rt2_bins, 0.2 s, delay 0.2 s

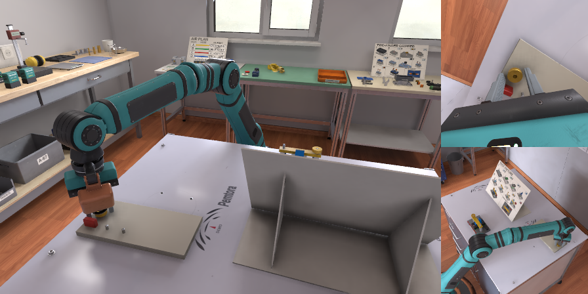R 913 -243 31, 0 0 -100, -72 69 0, 42. Base. Camera 1367 232 520, -84 -28 -47, -31 95 0

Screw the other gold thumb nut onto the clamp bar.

0 128 128 134 128 128 128 211 128 128 128
